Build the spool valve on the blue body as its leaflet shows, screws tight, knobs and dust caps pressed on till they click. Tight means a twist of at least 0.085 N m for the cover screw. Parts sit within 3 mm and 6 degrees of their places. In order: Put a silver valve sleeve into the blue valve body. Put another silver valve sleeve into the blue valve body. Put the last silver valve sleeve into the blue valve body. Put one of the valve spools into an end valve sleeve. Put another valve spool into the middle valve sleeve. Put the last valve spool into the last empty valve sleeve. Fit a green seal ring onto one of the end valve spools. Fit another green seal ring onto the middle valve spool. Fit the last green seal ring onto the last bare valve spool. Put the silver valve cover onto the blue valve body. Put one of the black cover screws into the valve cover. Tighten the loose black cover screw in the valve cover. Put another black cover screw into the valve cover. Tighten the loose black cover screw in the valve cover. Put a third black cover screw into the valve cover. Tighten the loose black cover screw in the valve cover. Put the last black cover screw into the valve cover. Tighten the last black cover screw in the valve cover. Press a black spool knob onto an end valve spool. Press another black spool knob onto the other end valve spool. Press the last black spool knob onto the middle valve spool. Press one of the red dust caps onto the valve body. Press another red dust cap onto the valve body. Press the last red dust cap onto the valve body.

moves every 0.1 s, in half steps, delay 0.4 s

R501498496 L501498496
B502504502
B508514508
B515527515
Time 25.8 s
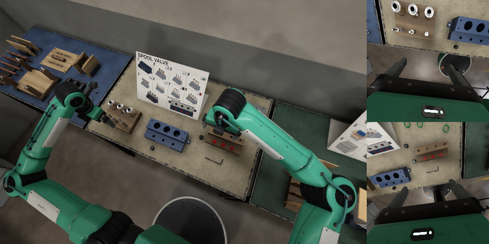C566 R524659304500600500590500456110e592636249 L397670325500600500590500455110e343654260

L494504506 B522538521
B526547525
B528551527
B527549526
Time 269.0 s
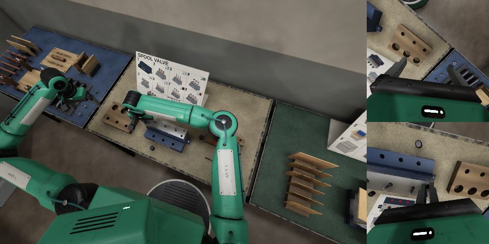C566 R438704336500600500403500524009e526646303 L367680350500600500400500494110e310650281

R503500499501608498500
R501500498500600500514
R501500498500564500509
R503500499500526500500
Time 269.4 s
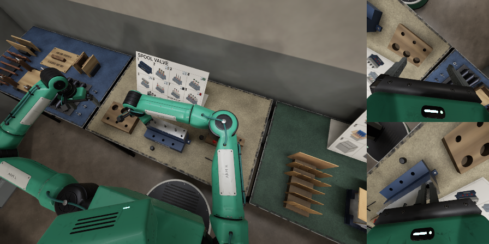C566 R438704336499600500449500586009e526644303 L367680350500600500400500494110e310650281

hold
R501498498500492500500
R501496496500454500500
R501496496500416500500
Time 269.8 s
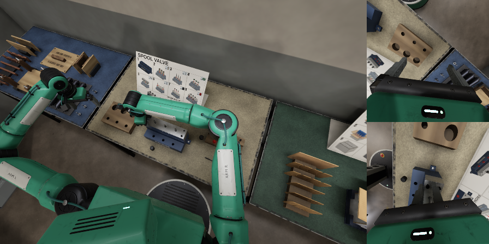C566 R438704337500600500505500600018e525643303 L367680350500600500400500494110e310650281

R501498498500396500500
R501498498500392500500
R501498496502392501500
R501498496502392501500
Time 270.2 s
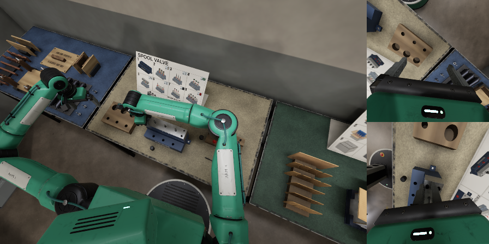C566 R438704337500600500483500599018e526644303 L367680350500600500400500494110e310650281

R501498496500390500500
R501498498500390500500
R501500498500392500500
R501500498500392500500
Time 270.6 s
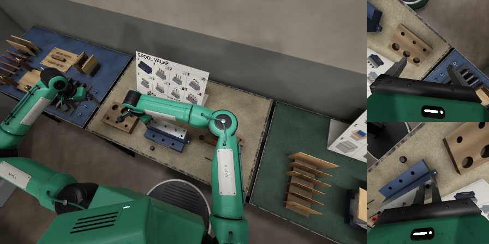C566 R438704336500600500418500557018e526645303 L367680350500600500400500494110e310650281

R501498496502392501500
R501496496502392501500
R503496499500392500500
R501498498500392500500
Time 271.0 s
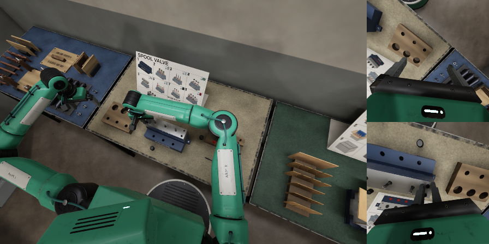C566 R438704337500600500402500480018e525646303 L367680350500600500400500494110e310650281

R501498498500392500500
R501498496500392500500
R501498496500392500500
R501498498500392500500
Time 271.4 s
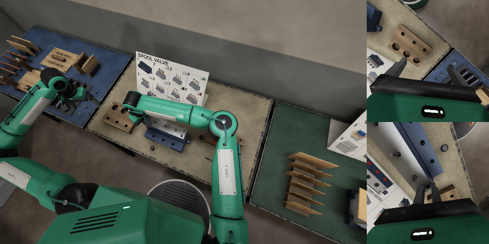C566 R438704337500600500446500416018e525647303 L367680350500600500400500494110e310650281

R503498499500392500500
R501498496500392500500
R501498496500392500500
R501498498500392500500
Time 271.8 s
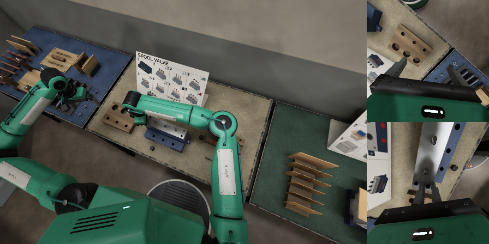C566 R438704337500600500522500403018e525647303 L367680350500600500400500494110e310650281

R503500499500392500500
R503500497500398500500
R501498496500436500500
R501498496500476500500
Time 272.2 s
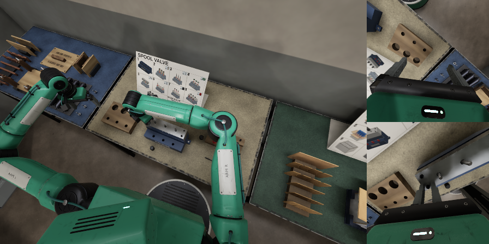C566 R438704337500600500585500448018e525648303 L367680350500600500400500494110e310650281

hold
R501498498500500500482
hold
hold
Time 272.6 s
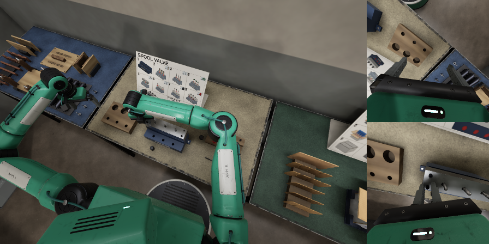C566 R438704337500600500600500504018e526648303 L367680350500600500400500494110e310650281

hold
hold
hold
R501498496500546500500
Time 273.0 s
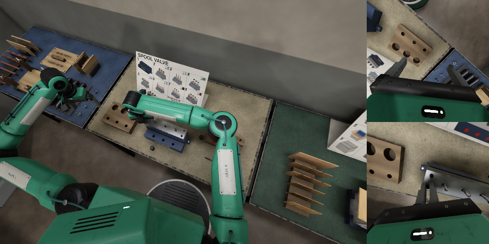C566 R438704337500600500600500504009e525648304 L367680350500600500400500494110e310650281

R501498496500590500500
R501498496500606500500
R501498496500606500500e496506501
R501498496500608500500
R499498496500610500500
R499498496502610501500
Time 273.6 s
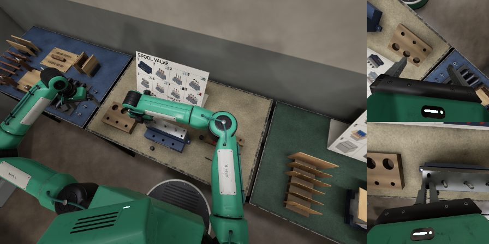C566 R438704337500600500593500463009e525647303 L367680350500600500400500494110e310650281

R499498497502608501500
R499498497500608500500
R499498497499608502500
R499498497501608503500
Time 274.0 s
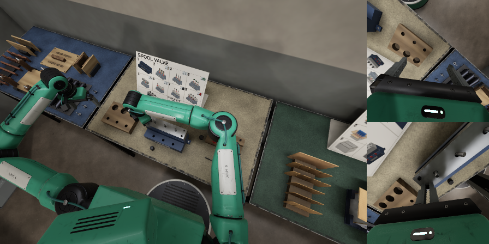C566 R438704337500600500538500407009e526648303 L367680350500600500400500494110e310650281

R500498500502608501500
R500498500500608500500
R500498500500610500500
R500498500502610501500
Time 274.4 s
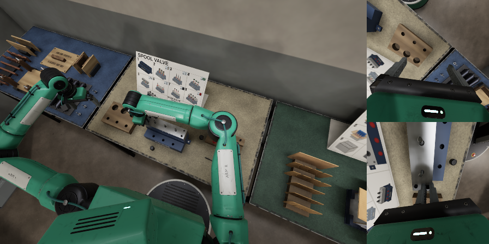C566 R438704336500600500460500408009e526647303 L367680350500600500400500494110e310650281

R500498500502608501500e496502501
R500498500502608501500
R502496501500608500500
R502498501500608500500
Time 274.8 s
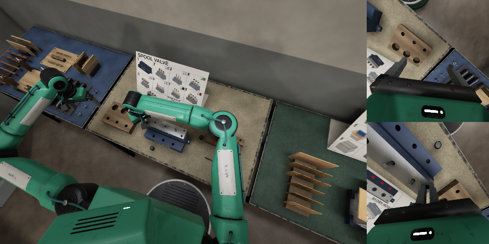C566 R438704336500600499406500465009e525646303 L367680350500600500400500494110e310650281

R502498501500610500500
R502496501503610499500
R503496499501608498500
R503496499500608500500
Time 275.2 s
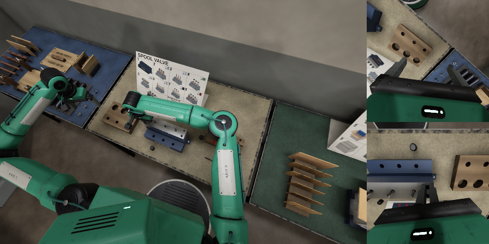C566 R438704336500600499409500542009e525646303 L367680350500600500400500494110e310650281

R503496499500602500514e496500501
R503496499500564500509
R503498497500524500500
hold
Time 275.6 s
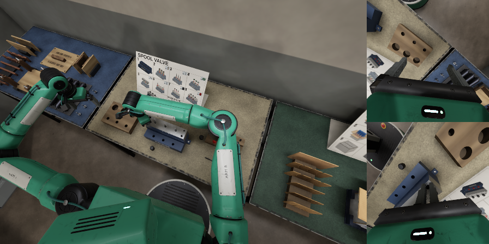C566 R438704336500600500468500595009e525644303 L367680350500600500400500494110e310650281

R501498498500492500500
R501498498502454501500
R501498496502416501500
R501496496500396500500
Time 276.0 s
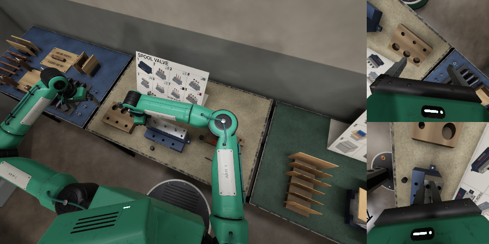C566 R438704336500600500507500600018e526644303 L367680350500600500400500494110e310650281

R501496498500392500500
R501498498500392500500
R501500498500392500500
R501498496502392501500
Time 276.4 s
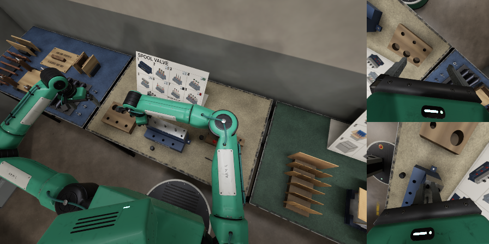C566 R438704336500600500466500594018e526645303 L367680350500600500400500494110e310650281

R501498496502392501500
R501498496500392500500
R501498498500392500500
R501498498500392500500
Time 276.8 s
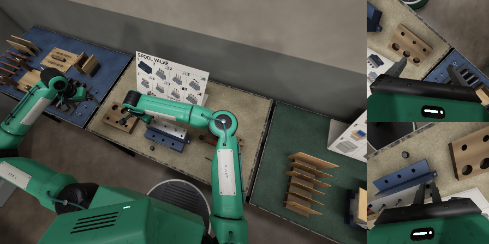C566 R438704337500600499409500541018e526646303 L367680350500600500400500494110e310650281

R501498496502392501500
R501498496502392501500
R503498499500392500500
R503498499500392500500
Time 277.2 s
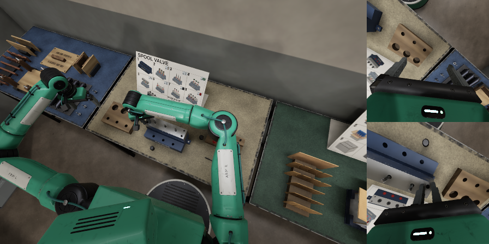C566 R438704336500600500407500463018e525646303 L367680350500600500400500494110e310650281

R501498498500392500500
R501498496500392500500
R501498496500392500500
R501498498500392500500
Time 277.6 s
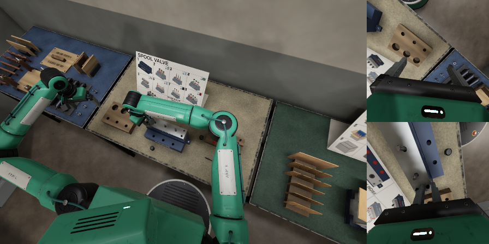C566 R438704336500600500462500408018e526647303 L367680350500600500400500494110e310650281

R501498498500392500500
R501498496500392500500
R501498496500392500500
R503498497500392500500
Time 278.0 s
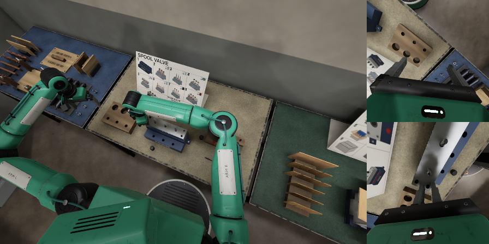C566 R438704336500600500539500408018e525648303 L367680350500600500400500494110e310650281

R503498499500400500500
R501498498500436500500
hold
R501498496
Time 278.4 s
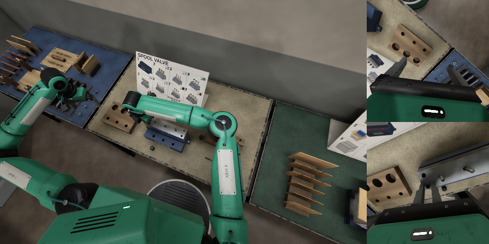C566 R438704336500600500593500464018e526648304 L367680350500600500400500494110e310650281

R501498496500500500482
hold
hold
hold
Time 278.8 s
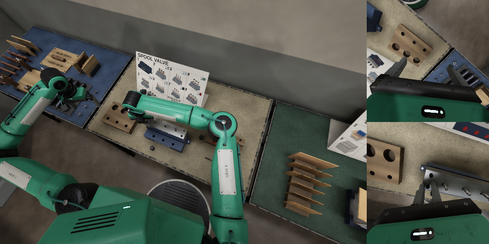C566 R438704337500600500600500502018e525648303 L367680350500600500400500494110e310650281

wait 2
R501498498500544500500
R501500498500588500500
R501500498502608501500
R501500496502608501500
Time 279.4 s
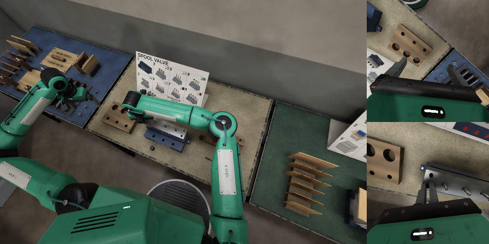C566 R438704336500600500600500502009e525648304 L367680350500600500400500494110e310650281

R501500496500608500500
R501500496499608502500e497510501
R501500498500608500500
R501500498500608500500
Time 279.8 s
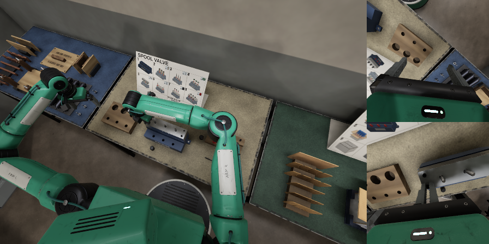C566 R438704336500600500577500436009e525647303 L367680350500600500400500494110e310650281

R501500498502608501500
R501500498502608501500
R501500498500606500500
R501500498500608500500
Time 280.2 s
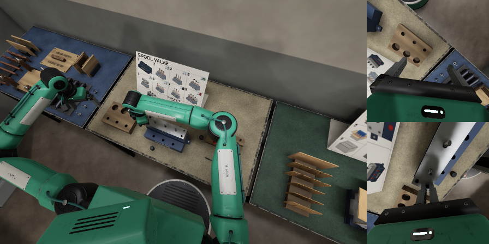C566 R438704336500600500508500400009e525648304 L367680350500600500400500494110e310649281

R501500498500608500500
R501500498502608501500
R501498498502608501500
R501498498500608500500
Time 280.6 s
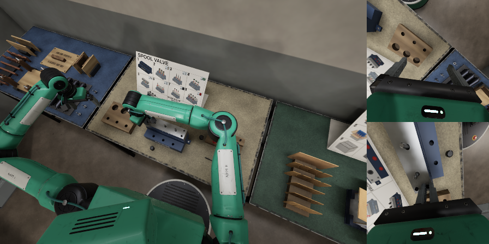C566 R438704336500600500434500425009e525647303 L367680350500600500400500494110e310649281

R501498498500608500500
R501498498500608500500
R501498498500608500500
R501498498500608500500
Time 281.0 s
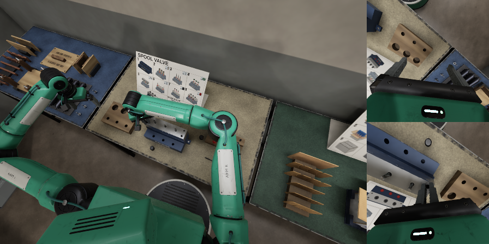C566 R438704336500600500400500495009e525646303 L367680350500600500400500494110e310649281

R501498498500608500500
R501498498500608500500
R501498498500608500500
R501498498500600500514
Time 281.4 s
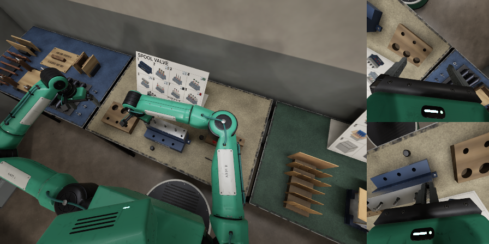C566 R438704336500600500426500568009e525645303 L367680350500600500400500494110e310649281

R501498498500564500510
hold
R503498497
R503498497500492500500
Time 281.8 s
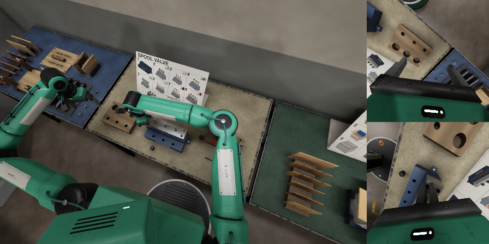C566 R438704336500600500495500600016e525644303 L367680350500600500400500494110e310649281

R501498496502456501500
R501498496502416501500
R501496498500396500500
R501498498500392500500
